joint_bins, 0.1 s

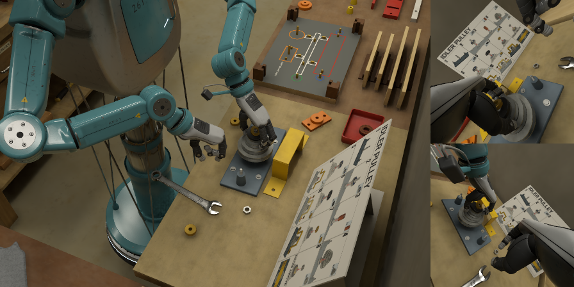R joints 20 59 -45 125 30 -59 39, 384 -232 1016, 0 0 -100, 94 34 0, 11, tips 15 28 124, 15 65 125, 6 43 74. L joints 56 4 -92 79 20 -64 70, 444 -75 951, 0 2 -100, -94 34 1, 48, tips 15 -15 124, 24 -78 125, 6 -79 125. Torso joints 489. Base. Camera 730 -896 1899, -30 60 -74, 91 40 -4

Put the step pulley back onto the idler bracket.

128 128 128 128 128 128 128 31 128 128 128 128 128 128 128 128 128 128 128 128 129 128 128 128 89 128 128 128 128 128 128 128 128 128 128 128 128 128
